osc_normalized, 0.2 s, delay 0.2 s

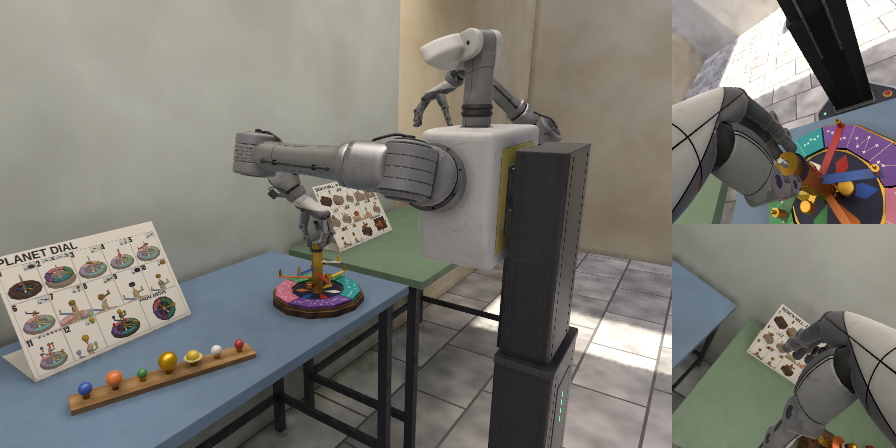R 409 -523 522, 0 0 -100, 100 0 0, 104, tips 9 -10 133, 25 112 135, 7 113 135, -11 113 131. L 551 -47 186, -2 1 -100, 94 35 -2, 24, tips 15 -30 134, 26 -69 136, 7 -71 136, -11 -44 71. Base. Camera -329 1010 611, 58 -77 -26, -80 -60 -1

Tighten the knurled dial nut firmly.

[0.004, -0.001, -0.001, 0.000, 0.000, 0.000, -1.00, 0.000, 0.000, 0.000, 0.000, 0.000, 0.000, 0.000, 0.000, 0.000, 0.000, 0.000, 0.000, 0.002, 0.005, 0.003, -0.009, -0.004, -0.161, 0.87, 0.017, -0.128, -0.049, -0.009, 0.065, -0.015, -0.005, 0.068, -0.026, 0.000, 0.000, -0.015, 0.000, 0.000, 0.000]
